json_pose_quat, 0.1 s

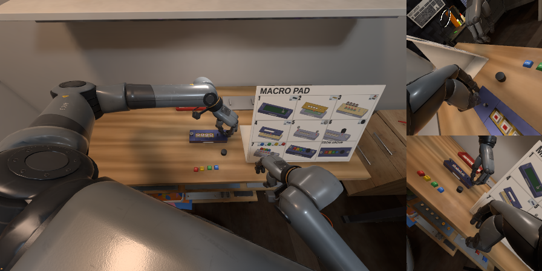R 370 -101 53, -5 -3 -100, 85 52 -5, 31, tips 17 23 123, 26 71 125, 6 71 125, -13 40 67. L 512 83 41, 1 0 -100, -5 100 0, 7, tips 17 -35 124, 25 -61 126, 6 -56 124, -13 -42 57. Head 22 56. Camera 116 26 595, 52 21 -83, 37 -93 0
{"right": {"position": [0.370, -0.101, 0.053], "rotation": [0.013, -0.491, -0.871, 0.024], "gripper": 0.031, "thumb": [0.017, 0.023, 0.123], "index": [0.026, 0.071, 0.125], "middle": [0.006, 0.071, 0.125], "ring": [-0.013, 0.040, 0.067]}, "left": {"position": [0.512, 0.083, 0.041], "rotation": [0.007, -0.027, 1.000, 0.000], "gripper": 0.007, "thumb": [0.017, -0.035, 0.124], "index": [0.025, -0.061, 0.126], "middle": [0.006, -0.056, 0.124], "ring": [-0.013, -0.042, 0.057]}, "head": [0.382, 0.978]}

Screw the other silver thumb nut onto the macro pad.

{"right": {"thumb": [0.017, 0.023, 0.124], "index": [0.026, 0.070, 0.125], "middle": [0.006, 0.070, 0.125], "ring": [-0.013, 0.040, 0.066]}, "left": {"position": [0.512, 0.084, 0.041], "rotation": [0.006, -0.092, 0.996, 0.001], "gripper": 0.000, "thumb": [0.017, -0.043, 0.121], "index": [0.024, -0.051, 0.123], "middle": [0.006, -0.055, 0.124], "ring": [-0.013, -0.043, 0.056]}}
